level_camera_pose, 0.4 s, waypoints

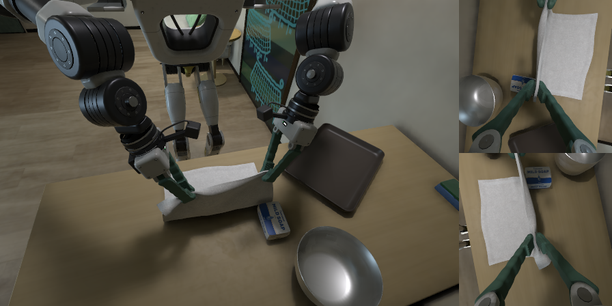R -69 442 274, 40 91 -7, 23 -18 -96, 4. L 124 433 331, -27 92 -29, -23 23 94, 2. Camera 1429, 5 73 68, 100 -7 0
R483610319540591493523482404004 L531608333473592471477523594002

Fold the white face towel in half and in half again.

R481614326540591490523480405001 L530612340475590465477530593000
